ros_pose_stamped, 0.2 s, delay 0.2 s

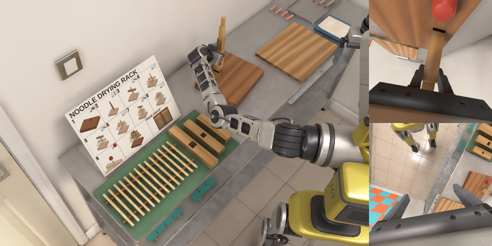R 340 29 445, 0 0 -100, 0 100 0, 110. L 628 473 148, 75 -38 -54, 45 89 0, 32. Base. Camera -570 426 1253, 58 10 -81, 17 -99 0
right_pose: {position: {x: 0.3402, y: 0.0288, z: 0.4448}, orientation: {x: 0.000, y: 1.000, z: 0.000, w: 0.000}}
right_gripper: {position: 0.1100}
left_pose: {position: {x: 0.6282, y: 0.4729, z: 0.1480}, orientation: {x: 0.202, y: 0.854, z: -0.109, w: 0.467}}
left_gripper: {position: 0.0316}
base: {forward: 0.0000, left: 0.0000, turn_left: 0.000}

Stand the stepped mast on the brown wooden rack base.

right_pose: {position: {x: 0.3401, y: 0.0288, z: 0.4449}, orientation: {x: 0.000, y: 1.000, z: 0.000, w: 0.000}}
left_pose: {position: {x: 0.6279, y: 0.4743, z: 0.1372}, orientation: {x: 0.202, y: 0.853, z: -0.109, w: 0.468}}
left_gripper: {position: 0.0214}
